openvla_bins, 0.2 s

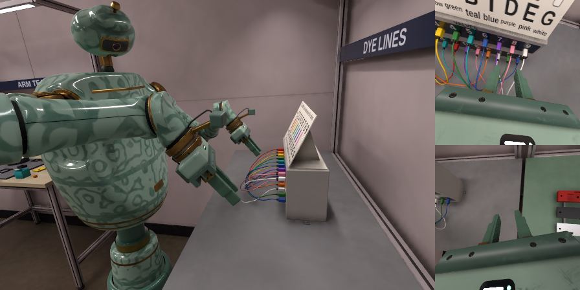R 29 95 459, 67 71 23, 3 29 -96, 30. L 157 25 914, 66 75 6, -24 29 -93, 30. Base. Camera 528, -8 -96 -28

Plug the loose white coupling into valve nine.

128 128 128 128 128 128 69 116 119 162 127 127 126 69 128 128 128
